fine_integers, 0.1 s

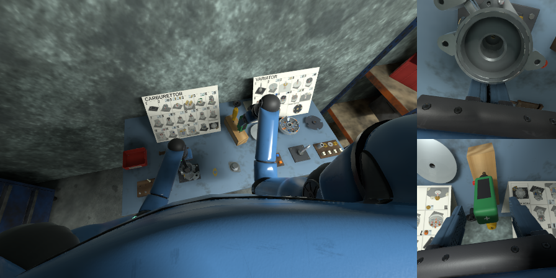R 506 -302 239, 31 7 -95, -21 98 0, 70. L 413 50 64, 1 -7 -100, -1 100 -7, 8. Base. Camera 93 -13 931, 45 -9 -89, -20 -98 0
50577,-30170,23880,-3042,27988,474,6995,41326,4988,6422,-153,31255,-1058,793,0,0,0

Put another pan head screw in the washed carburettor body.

50574,-30163,23882,-3043,27989,474,6994,41335,4987,6353,-151,31254,-1052,2293,4,-9,0
